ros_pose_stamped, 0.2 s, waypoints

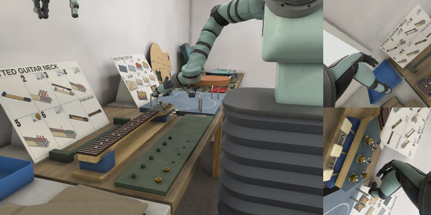R 486 -367 86, 47 -68 -56, 80 60 -6, 10, tips 15 24 90, 15 55 91, 6 36 62. L 501 254 389, 0 0 -100, -100 0 0, 70, tips 12 2 105, 18 -80 105, 3 -81 105. Base. Camera 77 774 329, 32 -92 -24, -94 -33 0
right_pose: {position: {x: 0.4863, y: -0.3669, z: 0.0856}, orientation: {x: 0.381, y: 0.798, z: -0.231, w: 0.405}}
right_gripper: {position: 0.0097}
right_thumb: {thumb_x: 0.0145, thumb_y: 0.0235, thumb_z: 0.0902}
right_index: {index_x: 0.0146, index_y: 0.0551, index_z: 0.0914}
right_middle: {middle_x: 0.0056, middle_y: 0.0365, middle_z: 0.0625}
left_pose: {position: {x: 0.5012, y: 0.2540, z: 0.3893}, orientation: {x: -0.706, y: 0.708, z: -0.002, w: 0.001}}
left_gripper: {position: 0.0698}
left_thumb: {thumb_x: 0.0122, thumb_y: 0.0020, thumb_z: 0.1048}
left_index: {index_x: 0.0175, index_y: -0.0802, index_z: 0.1053}
left_middle: {middle_x: 0.0034, middle_y: -0.0806, middle_z: 0.1054}
base: {forward: 0.0000, left: 0.0000, turn_left: 0.000}

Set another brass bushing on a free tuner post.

right_pose: {position: {x: 0.4862, y: -0.3674, z: 0.0858}, orientation: {x: 0.383, y: 0.827, z: -0.205, w: 0.357}}
right_gripper: {position: 0.0102}
right_thumb: {thumb_x: 0.0146, thumb_y: 0.0238, thumb_z: 0.0903}
right_index: {index_x: 0.0146, index_y: 0.0561, index_z: 0.0914}
right_middle: {middle_x: 0.0056, middle_y: 0.0366, middle_z: 0.0618}
left_pose: {position: {x: 0.5012, y: 0.2541, z: 0.3893}, orientation: {x: -0.706, y: 0.708, z: -0.002, w: 0.001}}
left_thumb: {thumb_x: 0.0123, thumb_y: 0.0020, thumb_z: 0.1048}
left_index: {index_x: 0.0175, index_y: -0.0803, index_z: 0.1053}
left_middle: {middle_x: 0.0034, middle_y: -0.0808, middle_z: 0.1054}
base: {forward: 0.0001, left: 0.0001, turn_left: 0.000}
